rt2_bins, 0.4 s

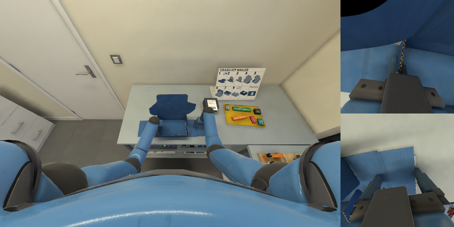R 525 -258 15, -1 4 -100, 1 -100 -4, 94. L 542 109 19, 38 1 -92, 2 -100 0, 6. Base. Head 0 58. Camera 94 -2 907, 53 0 -85, 0 -100 0

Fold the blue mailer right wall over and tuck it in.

0 128 129 136 128 128 128 4 128 128 128 128 128 128 255 128 128 128 128 128
